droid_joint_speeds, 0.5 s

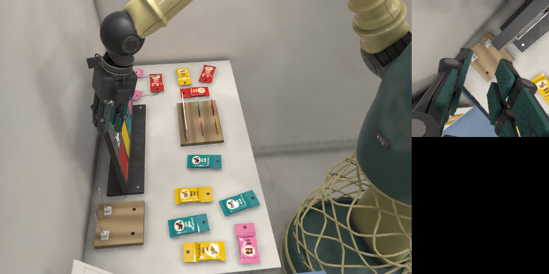R joints 145 5 12 85 -16 -43 88, 903 -160 370, 33 4 -94, -90 -28 -33, 30. Torso joints 605. Base. Camera 836 440 951, -19 -63 -75, -96 28 0

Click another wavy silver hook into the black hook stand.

[-0.56, -0.33, -0.21, -1.01, 0.29, -1.02, 0.64, 0.73, 0.000, 0.000, 0.000, 0.000]
